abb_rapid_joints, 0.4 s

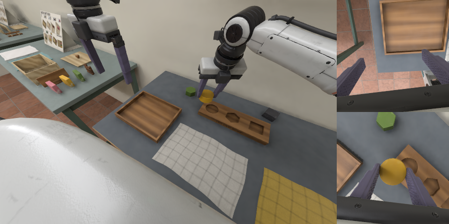R joints 94 2 -83 71 81 -87 41, 542 72 125, 23 12 -97, 47 -88 0, 57. L joints -8 119 22 109 122 -92 27, 365 387 220, 0 0 -100, 0 -100 0, 128. Torso joints 330. Base. Camera 138 37 445, 56 31 -76, 48 -88 0
T_ROB_R: MoveAbsJ [94.1,1.8,-82.5,70.9,81.5,-87.1,41.1], vmax, fine, tool0;
T_ROB_R: g_MoveTo 57.4;
T_ROB_L: MoveAbsJ [-8.1,119.4,22.2,108.5,121.5,-91.9,27.0], vmax, fine, tool0;
T_ROB_L: g_MoveTo 128.0;
Set_torso [330.4];
Set_base [0.0,0.0,0.0];

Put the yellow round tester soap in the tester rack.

T_ROB_R: MoveAbsJ [94.2,1.5,-82.5,70.7,81.4,-87.1,41.2], vmax, fine, tool0;
T_ROB_R: g_MoveTo 52.5;
T_ROB_L: MoveAbsJ [-7.6,119.0,22.0,108.8,121.3,-92.0,27.1], vmax, fine, tool0;
Set_base [9.0,-1.0,-4.3];
